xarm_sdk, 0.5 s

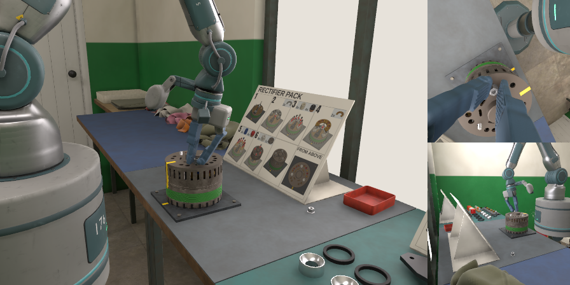R 363 157 135, -22 9 -97, -89 40 24, 13. Camera 328 -632 399, 10 96 -27, 99 -11 0
arm.set_servo_cartesian([362.8, 157.4, 135.1, 166.1, -0.2, -114.1])
arm.set_gripper_position(121)

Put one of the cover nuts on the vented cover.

arm.set_servo_cartesian([362.3, 161.4, 135.4, 165.9, 0.2, -136.5])
arm.set_gripper_position(81)
